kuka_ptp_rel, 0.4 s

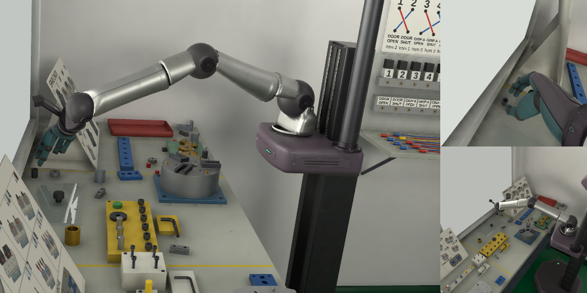R joints -13 72 -2 40 -46 62 130, 805 27 59, 40 1 -91, 2 -100 0, 27, tips 15 26 125, 23 68 125, 6 67 125, -10 40 66, -21 39 59. Torso joints 705. Base. Camera 741 1627 631, -26 -92 -30, -97 23 11

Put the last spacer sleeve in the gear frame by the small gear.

PTP_REL {A1 0.16, A2 1.21, A3 -0.02, A4 -1.32, A5 0.07, A6 -0.02, A7 -0.19}
GRIP(26.9)
